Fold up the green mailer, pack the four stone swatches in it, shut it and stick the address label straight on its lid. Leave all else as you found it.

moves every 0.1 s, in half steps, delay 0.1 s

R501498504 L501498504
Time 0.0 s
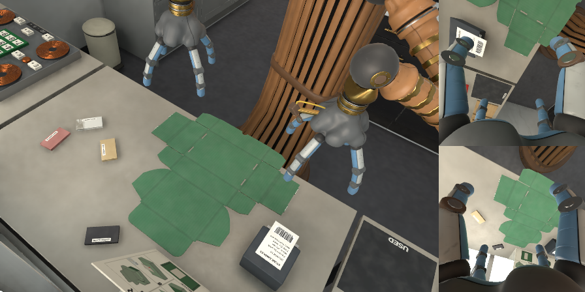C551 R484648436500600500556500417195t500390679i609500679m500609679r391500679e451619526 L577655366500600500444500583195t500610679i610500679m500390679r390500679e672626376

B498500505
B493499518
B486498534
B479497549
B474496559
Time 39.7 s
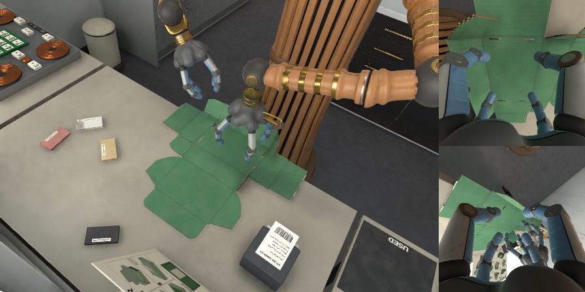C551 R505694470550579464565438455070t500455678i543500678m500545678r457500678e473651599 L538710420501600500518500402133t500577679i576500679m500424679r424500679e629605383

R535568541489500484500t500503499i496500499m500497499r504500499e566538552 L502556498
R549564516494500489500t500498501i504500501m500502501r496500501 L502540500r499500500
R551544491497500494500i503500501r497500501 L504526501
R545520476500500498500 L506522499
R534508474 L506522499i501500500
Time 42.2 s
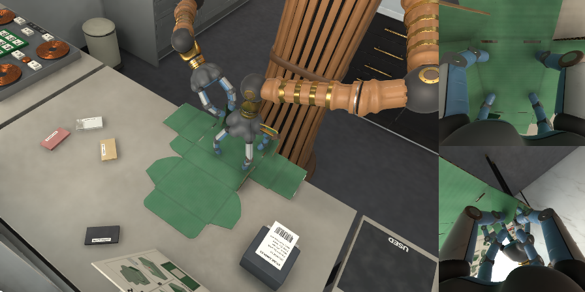C551 R521699450559562449558423473037t500468676i526500675m500525674r474500675e485667590 L537718419500600500518500402135t500577679i577500679m500423679r424500679e628610384

R469482518510500500500t500505499i494500498m500494498r506500498
R484488513t500501501i499500501m500500501r500500501
Rt500501500i499500501m500499501r501500501 Li503501501
Rt500495503i511500505m500512505r489500505
Rm500511505 Lr493501501
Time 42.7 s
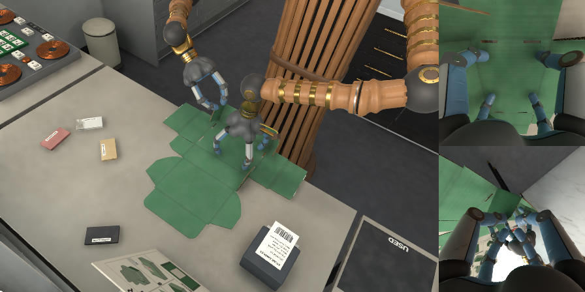C551 R517696453559565452558424469033t500471676i524500675m500523675r476500675e482664590 L537718419500600500518500402135t500577679i577500679m500423679r424500679e628610384

Rt500495503i509500504r491500504
Li504501501
R502502498t500500501
R503502495
hold
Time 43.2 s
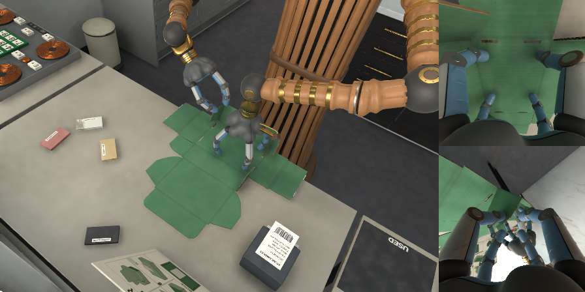C551 R517697453559565452558424469046t500467679i533500679m500533679r467500679e482664590 L537718419500600500518500402135t500577679i577500679m500423679r424500679e628610384

Lr492500500
Rt500500499
hold
R490496502504500501500t500496499i504500500m500504500r496500500 Li505500501r492500501
R465488508513502502500t500494500i506500500m500507500r494500500
R438486507517502505500t500496501i504500500m500505500r496500500
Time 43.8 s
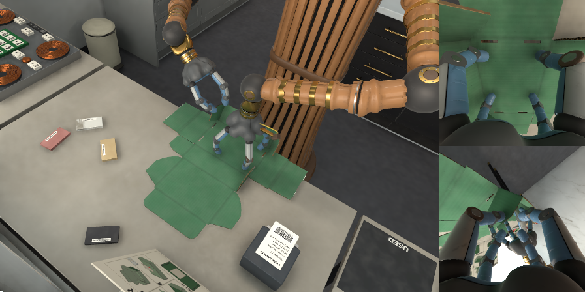C551 R513696454558567454558426465052t500464678i536500679m500536679r464500679e479662589 L537718419500600500518500402135t500577679i577500679m500423678r423500678e628610384

R416492498519500507500t500493501i508500500m500508500r492500500
R413502480517500507500t500493500i507500500m500507500r493500500 Lr491500501
R429514453511500506500
R446522434505500507500e465476425 L506522501496500503500i505500501
R451520429503500508500e469476424 L509518503489500508500
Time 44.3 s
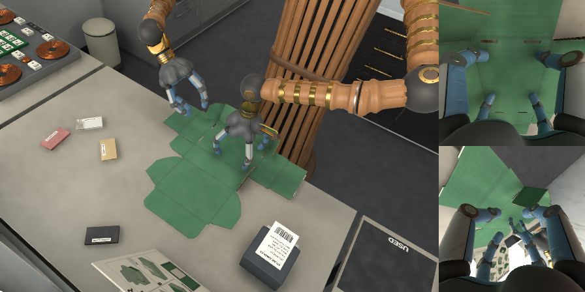C551 R493698445554576464562435457069t500456679i544500679m500544679r456500679e466652574 L537718419500600499518500402135t500577679i577500678m500422678r422500679e628610384

R452520431501502506500e475478427 L509516507482500513500i506501502m500500501
R457526436501502506500 L510514509480500516500
R467530447501502506500 L509514507480500516500r498500501
R479534463501502504500 L509518503482500513500
R490536477 L508520501488500510500i506499501m501499501r501499500
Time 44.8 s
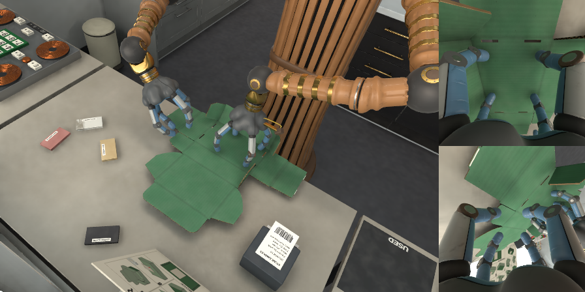C551 R482705430552578466564438455069t500455679i544500679m500545679r456500679e462648557 L538716421491599487518488402134t500577679i576501679m500424678r417501680e630609384

R498536486 L506520499491500508500i507499501r502499500
R506526487 Lr503499500
R519510481 L506522497i507498501m501498502r504498500
R528500477 Lr505498500
R527498479500500502500e496496478 Lr506498500
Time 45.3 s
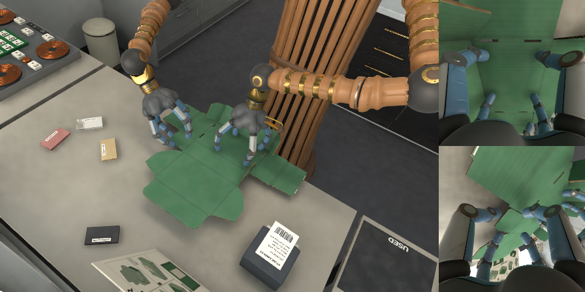C551 R484711425551578465564438455070t500455679i544500679m500545679r456500679e464650553 L538716421490598485518488402134t500577679i577501679m500424679r418501679e630609384

R520496484 L506524497498500500500m500497501r507498500
R514492489 L503528493505500495500i507497501r507498500
R514484489 L503530493511500492500r507498500
R520472486 L501530496510500490500r507498500
R525466479504500497500i499500500m500499500r502500500 L502530498509500492500m500496500r507499500e485512507
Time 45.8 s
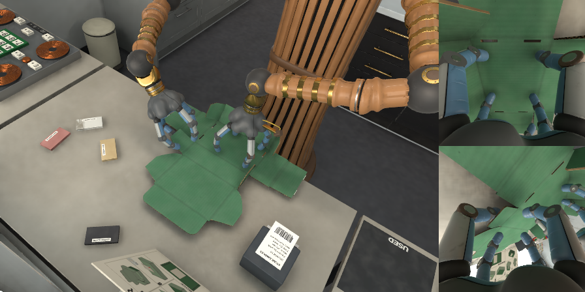C551 R489707421551579465565438455071t500454679i544500679m500545679r456500679e463649550 L537717420497600496517496402134t500577679i578500679m501424679r421500678e629609384

R528468473511500494500t500506498i492500497m500492497r508500497 L504528499507498495500
R531476470516500489500t500512496i484500494m500484494r516500494 L504526499504498497500r506499501
R533490470520500484500t500519493i475500490m500475490r524500490
R532500472524500484500t500515494i481500492m500481492
R528510477524500484500t500505498i494500498m500494498r506500498e510482427 L509524503498500500500i503498500
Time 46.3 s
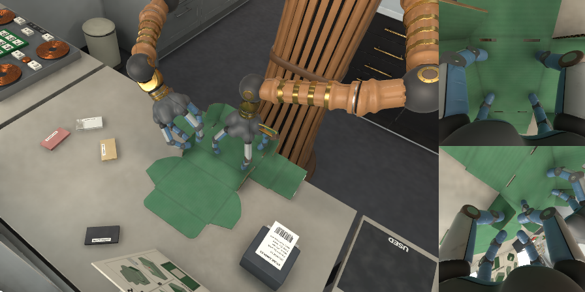C551 R497703414560577478558440445033t500470673i522500671m500522671r478500671e463644534 L537718419500600501517501401136t500577679i580500679m501422679r423499678e627609384

R525518479518500487500t500500502i503500503m500503503r498500503e514488439 Lm498498500r505501501
R523524482513500492500t500495504i510500507m500510507r491498506 Li502498501
R524528484509500494500t500496504i507500505m500507505r494497505 Lm498499500r504501501
R520526488t500499502i501500502m500501502r499497502 Li501499502m498499501
R517522491502502500500t500500501i500500501m500500501r500498501 Lm498499501r504501502
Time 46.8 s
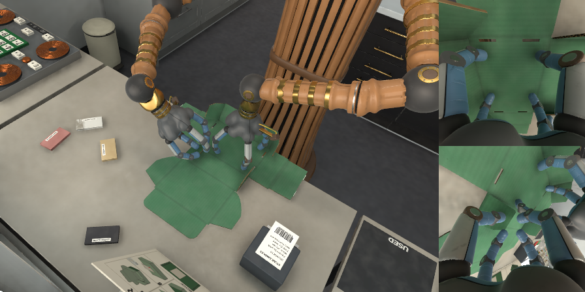C551 R502708410566574487553442438042t500468676i529500676m500529676r471501676e466643523 L537718419500600500517500401136t500577679i580499678m501422679r423499678e627609384

R513516492t500502500i498500499m500498499r504499498
R509510492500500500500t500503500i496500499m500496499r505499498 Li500499501r504501502
Rt500504499i495500498m500495498r506500498 Lm498499500
R496494503t500503499i495500498m500494498r506500498 Li500499501m498499500r504502501
R488480510498500500500t500504499i494500498m500494498r506500498
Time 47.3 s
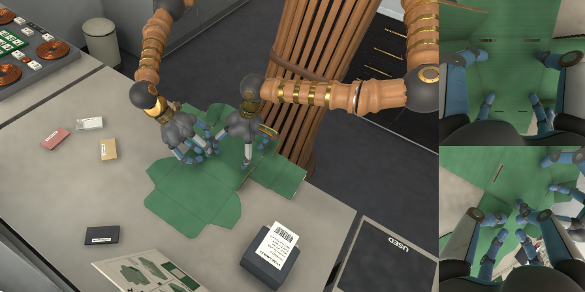C551 R504711408566574487553442438031t500473676i524500674m500524674r477500674e468644520 L537718420500600500517500401136t500577679i579500679m500422679r423499679e628609384

R481468518494500503500t500501500i498500500m500498500r502500500 Li500499501
R477462522491500506500t500501500i498500500m500499500r501500500e476488537 Li499499501
R476464524486500511500i501500501m500501501r499500501
R476468526480500514500t500496501i506500502m500506502r494500502 Lm498500500
R480472526480500516500t500491503i513500504m500513504r487500504 Li498499501
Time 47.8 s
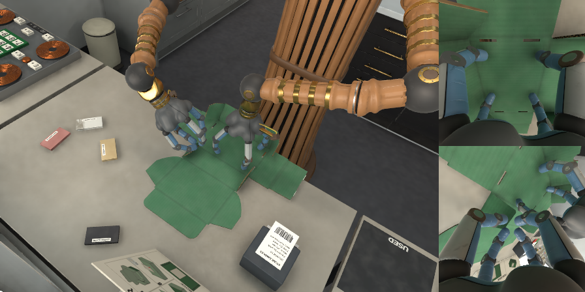C551 R497702414560577478557440444029t500474675i522500674m500522675r478500674e462643533 L537718420500600500516500401135t500577679i579500679m500422679r423500679e628609384

R486470523481500519500t500484503i520500504m500520504r479500504
R497464517486498523500t500492502i511500503m500511503r488500503
R510452512495498527500t500492501i511500502m500510502r489500502
R515454507502498524500t500494501i507500501m500507501r493500501e475456494 Li497499502
R513474502502498512500t500494500
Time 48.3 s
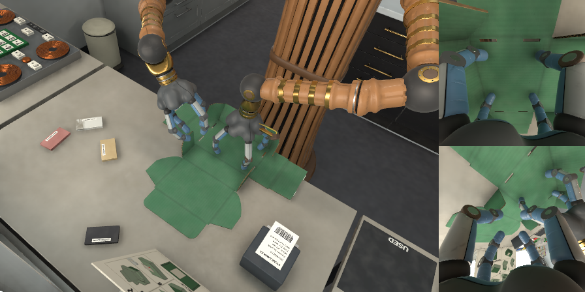C551 R496691418542586471570449451063t500458679i541500679m500541679r459500679e457637542 L537718420500600500516500401135t500577679i579500678m500423679r422500679e628609384

Rt500497500 Lr505502501
R502500500500500500500 Lm499500500
Li497499501
Li496499501
R500502500502494502500t500501500i499500500m500499500r501500500
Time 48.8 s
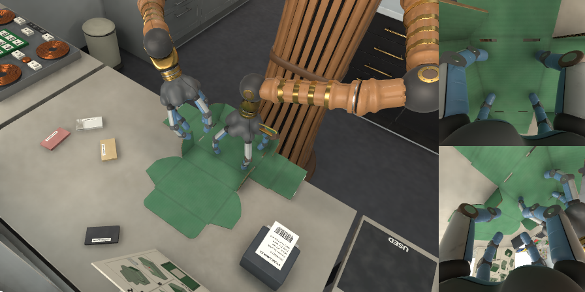C551 R497690418541587471571450451069t500455679i544500679m500544679r456500679e457636542 L537718420500600500516500401135t500577679i579500679m499423679r423500679e627609384

R498502500505480503500
R498502500507470505500i498500499m500498499r502500499 Li495499501
R496504501507466507500t500504499i493500498m500493498r507500498 Lm500499500
R496506501508466509500t500501500i499500500m500499500r501500500
R498504502508466509500t500504498i494500498m500494498r506500498e499466447
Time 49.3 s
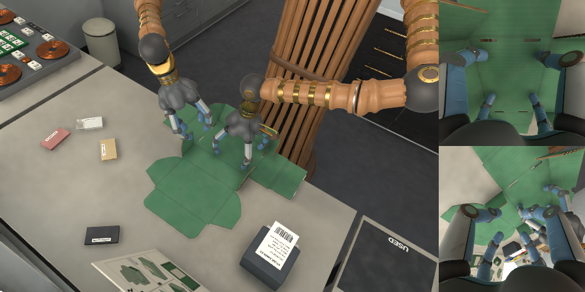C551 R496692419542590487584456469062t500458678i540500678m500540678r460500678e456631532 L537718420500600500517500401135t500577679i579500678m499423679r422500679e628609384

R498504502507466507500t500500501i500500501m500500501r500500501 Li494499502m500500501
R496504503507466507500t500501500i498500500m500498500r502500500
R494504503508466509500t500506498i491500497m500491497r509500497
R498504502510468509500t500503500i499500500m500499500r501500500 Lm501500500
R498506502509468507500t500503501i500500501m500499501r501500501 Li493499502
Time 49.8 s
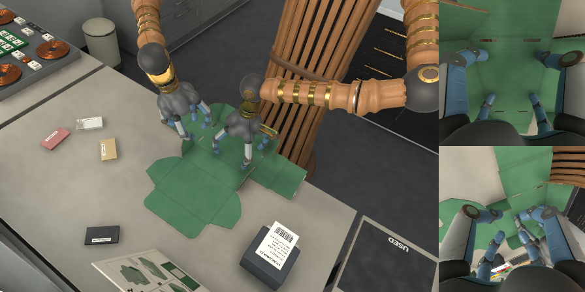C551 R494693421537593507593464495051t500463677i534500677m500534677r466500677e457623520 L537718420500600501517501401135t500577679i579500679m499423679r422500679e627609384

R498506502507466507500t500499501i500500501m500500501r500500501e510474454 Lr506501502
R498506502507468507500t500506498i490500497m500490497r510500497
R498504502507470507500t500501500i499500500m500499500r501500500 Li493499501
R500504502505472507500t500504499i496500499m500496499r504500499 Lm501500500r506502501
R498504502503478508500t500498501i504500502m500504502r496500502 Li492499501
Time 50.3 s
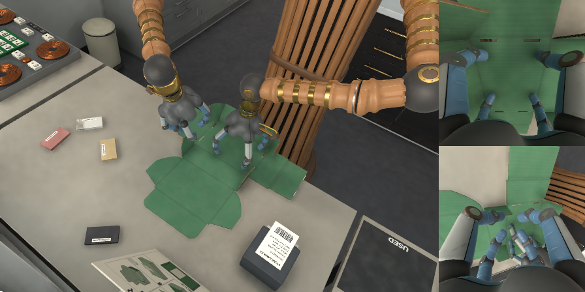C551 R493695422527594522593468521047t500465678i532500677m500532677r468500677e460618509 L537718420500600500517500401135t500577679i578500679m500422679r422500679e627609384

R500502502503486504500t500501500i499500500m500499500r501500500
R500500502502494502500t500504499i494500498m500493498r507500498
R502500500t500499501i501500501m500501501r499500501
R502500500t500499502i504500502m500504502r496500502
Rt500498501r494500502 Li492498501
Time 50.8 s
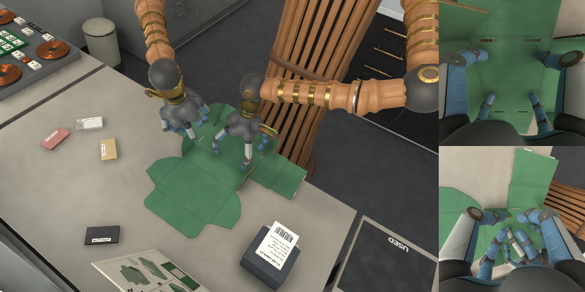C551 R493695422524594525592470526046t500466679i532500678m500531678r468500678e461617507 L537718420500600500517500401135t500577679i578500679m500423679r422500679e627609384

R502508500500502500500i503500501 L506526501i491498501
R504528499502508502500e509508490 L506528501
R506540497503510504500 L504530501
R502538498 Li491498501r507502501
R500532500 L506530501
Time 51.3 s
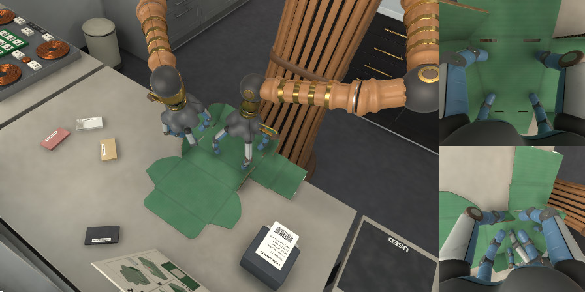C551 R493702422524594526593471521049t500466678i535500679m500534679r465500679e462620506 L537718420500600500517500401135t500577679i579500679m500423679r422500679e627609384

R498524502 Lm501501500
R500518502 Li490498501
hold
Li489498501
Rt500501500i498500500m500497500r502500500 Lr507502501
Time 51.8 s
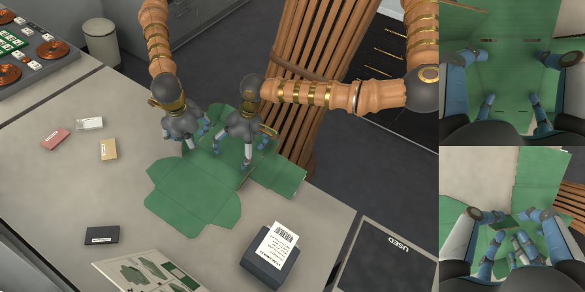C551 R493706422524594525593471521049t500466678i535500679m500534679r465500679e463622506 L537718420500600500517500401135t500577679i579500678m500423679r422500679e627609384

Rt500504500i495500500m500494500r505500500
Ri495500500
Rt500504501i495500500m500494500r505500500 Li488498501
Rt500504501i495500500m500494500r505500500
Rt500505500i495500500m500494500r505500500
Rt500506500i494500500m500494500r505500500 Lr508502502
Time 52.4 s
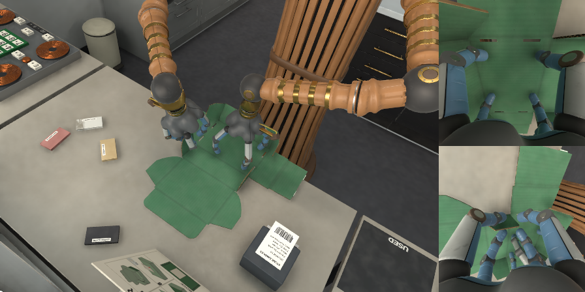C551 R493706422523594525593471521035t500472679i528500679m500526679r472500679e463622506 L537718420500600500517500401135t500577679i578500678m500423679r422500678e627609384

Rt500506500i494500500m500494500r505500500
Rt500505500i494500500m500494500r505500500 Lt500500499i487498502
Rt500506500i494500500m500494500r505500500
Rt500506500i494500500m500493500r506500500
Rt500506499i494500499m500493499r506500499 Lm501501501
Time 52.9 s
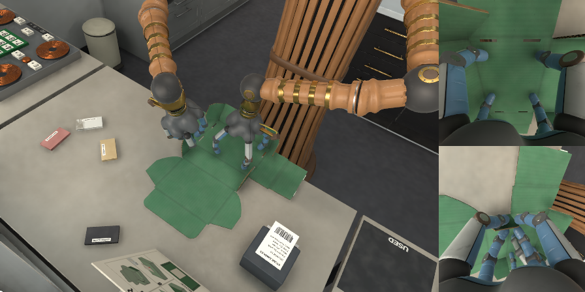C551 R493706422523594525593471521018t500480679i520500680m500518680r479500679e463622506 L537718420500600500517500401135t500577678i578500679m500423679r422500679e627609384

Rt500506499i493500499m500493499r506500499 Lt500500501r508503502
Rt500502500i494500500m500493499r506500500
Rt500500499i495500500m501499499 Li486498501
Rt500500499i500500499r505500500
Rr506500499 Lr509502501
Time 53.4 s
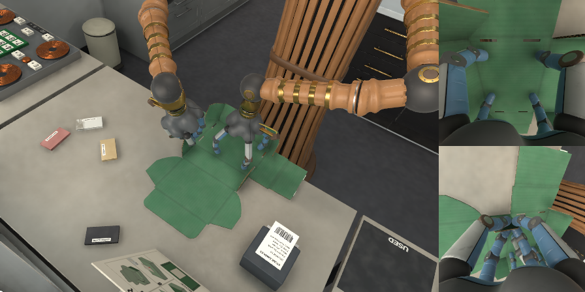C551 R493706422523594525593471521010t500484679i513500680m499513680r486500680e463622506 L537718420500600500517500401135t500577679i578500679m500423679r422500679e628609384

R505500505493502505500t500505498i492500496m501491496r506500496
R510498512484502511500t500513494i479501489m500479489r517500489
R513498518478500514500t500520488i469501480m500469480r527500480
R513498518478500514500t500521486i469502478m502468477r531501477e476498549 Lm501501500
R513500518478500514500 Li485498501
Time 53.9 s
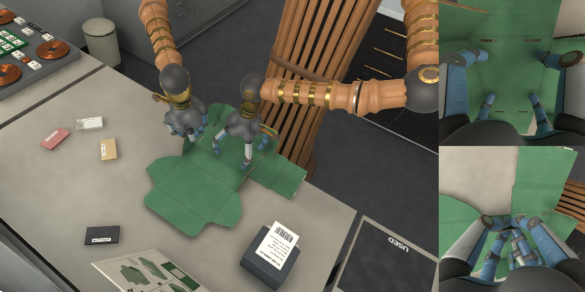C551 R495706424515598513595482524003t500487678i510498678m498510678r488499679e458622517 L537718420500600501517501401135t500577679i578500679m500423679r422500679e628609384

R511500518478500514500i471503479m503470478r531502477
R513502518478500514500t500519487
R514502520480500514500
R516504522480500514500
R516506522478500514500
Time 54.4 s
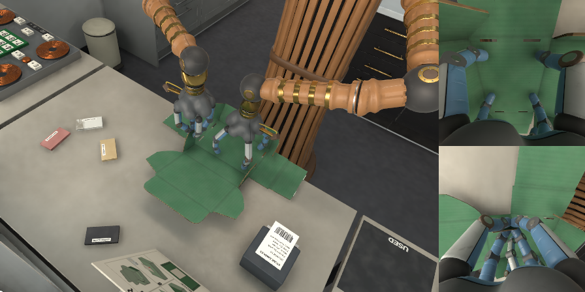C551 R497706428502600492597500525003t500487678i510498678m498510678r488499678e454624529 L537718420500600500517500401135t500577679i578500679m500423679r422500679e627609384

R516508524480498514500
R518512523480498512500 L506526501t500499500i490499501m500501500r507501501
R519516525484500511500 L508498501t500498500i493500500m500505500r506500500
R519520525487500508500 L511460502t500493500i488500500m500511500r512500500
R514516520493500505500i471504480m503470479 L513418504t500485499i481500498m500522498r521500498e514448485
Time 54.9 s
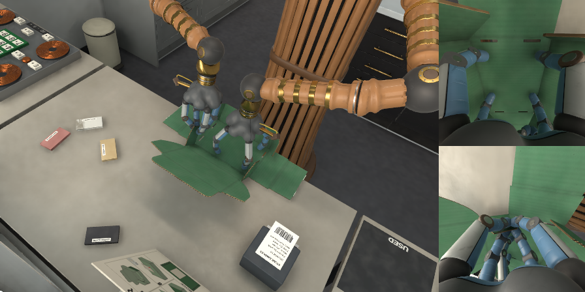C551 R500708433490596473596517524002t500487677i510498678m498510678r489499678e453629541 L538716420500600500517500401131t500576679i572500679m500425679r427500679e629608384

R510512512 L521398505t500480497i476500496m500527496r525500496
R511512506500508498500 L534410496496498503500t500501500i499500500m500499500r500499500
R515514504497516494500 L548428484493496505500t500501500i506500501m500494501r494500501
R517518505497520494500 L568452470490492510500t500503501i510500502m500490502
R517520505497522494500 L583470463486490513500t500497501i503500501m500498501r498500501e602466489
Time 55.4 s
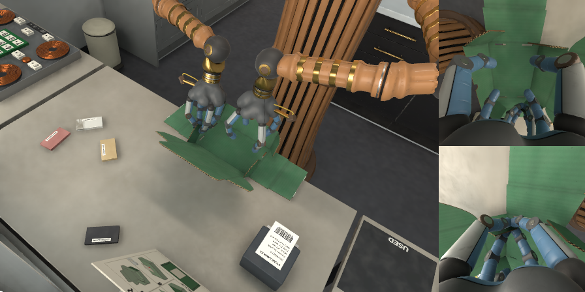C551 R502709434488594468597518516002t500488677i510498678m498509678r489499678e455634544 L546694417496600495520496402108t500565679i561500678m500438678r438500678e643594379

R517522503495522493500i471506479r531501477 L593482462484488513500t500498500
R514522502495522493500i472506480m502469477 L595486463484488513500t500498500i499500500m500502500r502500500
R514522502495522493500r531500477 L597488463482488515500t500497499i496500499m500504499r504500499
R514522500495520493500 L599490461482488515500t500499500i498500500m500502500r502500500
R512524500495520493500i472507480r531499477e519530503 L596492459482490513500t500497500i496500500m500504500r504500500
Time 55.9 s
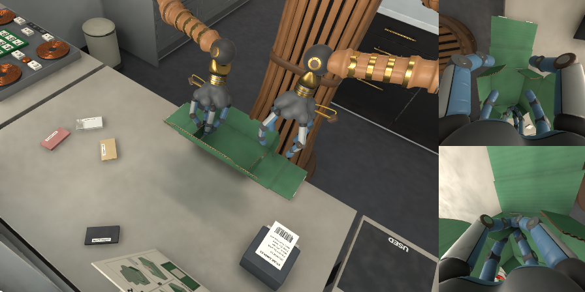C551 R506712434486592464599513495002t500488676i510498678m499510679r489501678e460643547 L572689406483596479532485406102t500561678i561500678m500439679r440500678e677589381

R511526502495520493500 L593494462482490513500t500499500i499500500m500501500r501500500
R507526503495516495500r531498477 L584508471480490516500t500498500i497500500m500504500r503500500
R505524503497512496500 L575524485476492516500t500493499i490500498m500510498r510500498
R501524504499508496500i472508481r531497477 L560542504474496517500t500497500i497500500m500503500r503500500
R499526504m501468476 L544554519474500517500t500495499i493500499m500507499r507500499
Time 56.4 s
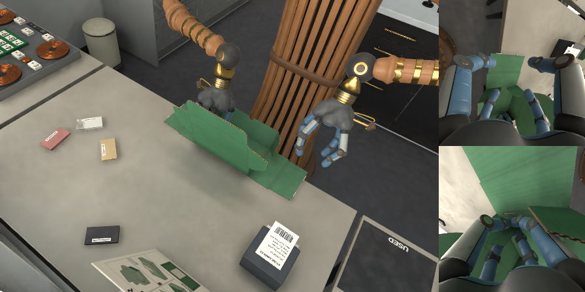C551 R509715434483591461598510481002t500488676i509498678m499510679r489501678e464649548 L595691398472587460542473413090t500556678i554500678m500446678r446500678e708596394

R496524503i473508481 L532554521478500514500t500500501i501500501m500498501r498500501
R496520503 L523546518484500511500t500498500i497500500m500503500r503500500
Ri473508481r531496477 L514528512491500508500t500501501i502500501m500497501r497500501
L503510506496500503500
hold
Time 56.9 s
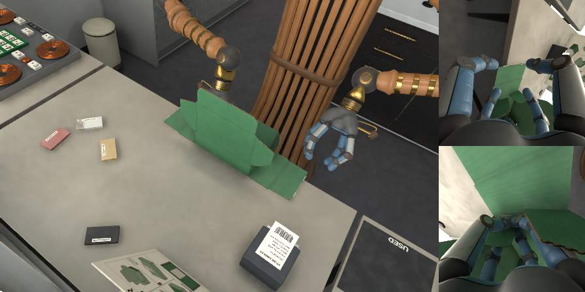C551 R509717434484591461598509480002t500489676i509498678m498510679r489501678e464650549 L602702401463577447545466418088t500555679i553500679m500447679r447500678e718610404

Ri474509482 L498500502
Ri470502478m502468477r530499478 Li501500500
hold
hold
L500498502
hold
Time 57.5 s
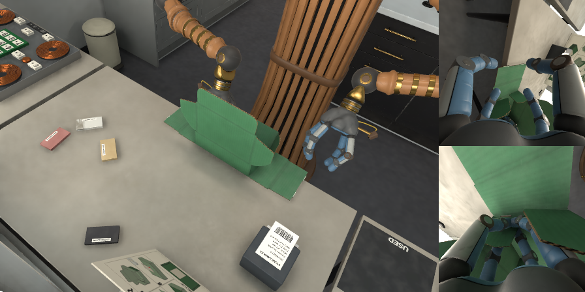C551 R509717434484591461598509480002t500488676i509498678m498510679r489501678e464650549 L602702401463577447545465418090t500555679i555500679m500445679r445500679e718610404

hold
L498532500507500495500
L497568496512502490500
L495578495513502492500
L493570495507502495500
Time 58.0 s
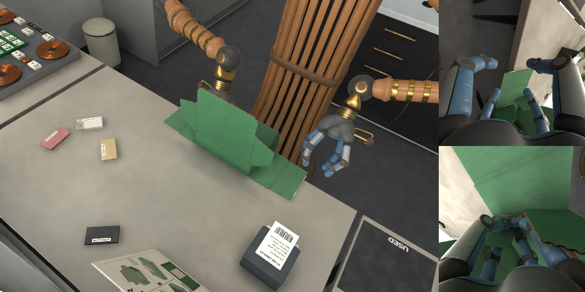C551 R509717434484591461598509480002t500488676i509498678m498510679r489501678e464650549 L601714400467582453543469415090t500555679i555500679m500445679r445500679e713613402

L490550490
L484530480498500502500
L477512473497500505500
L473498472494500503500
L480484477492500503500
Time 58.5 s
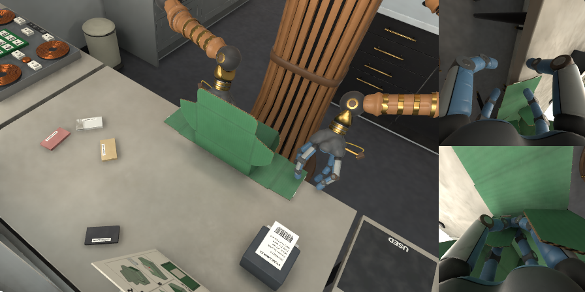C551 R509717434484591461598509480002t500488676i509498678m498510679r489501678e464650549 L596722394466581452543468415090t500555679i555500679m500445679r445500679e709618401

L491470485493500505500
L501458494493500505500
L504450497495500505500
L502442498496500503500m499501500
L496436501
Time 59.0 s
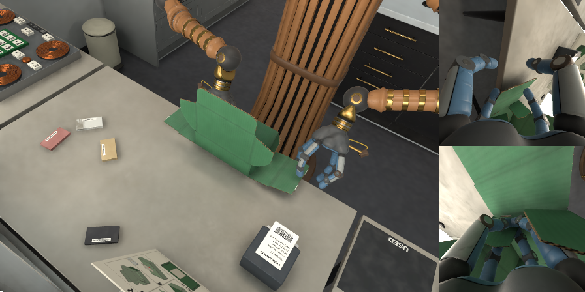C551 R509717434484591461598509480002t500488676i509498678m498510679r489501678e464650549 L596710391463577448544465417091t500555679i555500679m501444679r445500679e712612401

L487434508
L480434514m498502499
L474440517
R494516503 L471450519
L473462521m497502500
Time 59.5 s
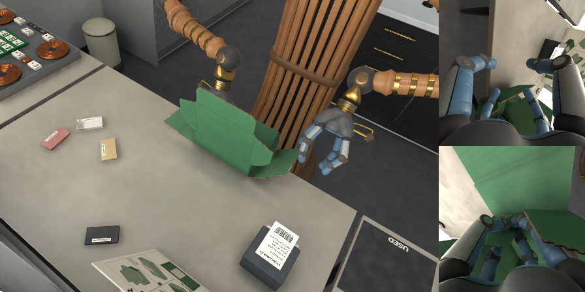C551 R509717434484591461598509480002t500488676i509498678m498510679r489501678e464650549 L591694394463577448544465417090t500555679i555500679m501445678r445500679e709605396

L481476518t500503500i503500500m497498500r497500500
L509506494i504500500m497497500
L535530470t500502500i503500500
L552546459t500505500i505500500m498493500r495500500
L554552458t500502500i502500500r497500500
